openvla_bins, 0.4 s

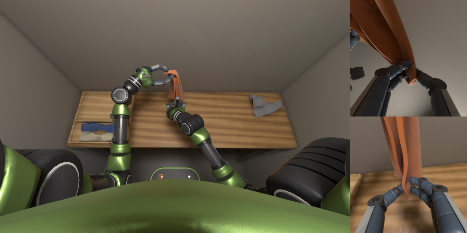R 6 -72 826, 2 -47 88, 100 2 -1, 4, tips 0 -11 145, 12 10 147, -12 10 147. L -24 -193 691, 93 -19 31, -14 -97 -17, 0, tips 0 7 145, 12 -2 146, -12 -3 148. Base. Head 0 66. Camera 918, 0 -41 -91

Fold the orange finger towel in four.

128 128 128 128 128 128 0 128 131 128 128 123 128 128 123 128 128 128 128 128 128 128 1 128 128 128 128 128 128 128 128 128 128 128 128 128 128
